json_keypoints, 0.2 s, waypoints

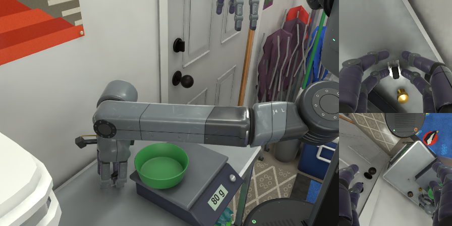R 428 -156 383, 0 0 -100, 0 100 0, 151, tips 22 -87 176, 22 87 176, -22 87 176, -22 -87 176. L 845 92 28, 18 -12 -98, 10 -99 14, 24, tips 22 21 176, 22 -22 176, -22 -22 176, -22 22 176. Camera 780 714 636, -14 -82 -55, -99 17 0
{"right": {"points": [428.2, -156.3, 503.2, 427.8, -241.5, 382.9, 428.3, -70.2, 383.6], "thumb": [22.1, -87.4, 176.0], "index": [22.1, 87.2, 176.1], "middle": [-22.1, 87.2, 176.1], "ring": [-22.1, -87.2, 176.1]}, "left": {"points": [823.4, 105.7, 145.2, 847.5, 70.2, 31.0, 843.1, 113.3, 25.1], "thumb": [22.1, 20.8, 176.0], "index": [22.1, -22.1, 175.7], "middle": [-22.1, -22.1, 175.7], "ring": [-22.1, 22.5, 175.6]}}

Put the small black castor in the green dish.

{"right": {"points": [428.2, -156.1, 503.2, 427.9, -241.4, 382.9, 428.3, -70.1, 383.4]}, "left": {"points": [824.2, 106.5, 144.3, 848.2, 74.9, 29.6, 844.5, 110.3, 24.7], "thumb": [22.1, 15.8, 176.0], "index": [22.1, -18.1, 175.7], "middle": [-22.1, -18.1, 175.7], "ring": [-22.1, 18.5, 175.6]}}
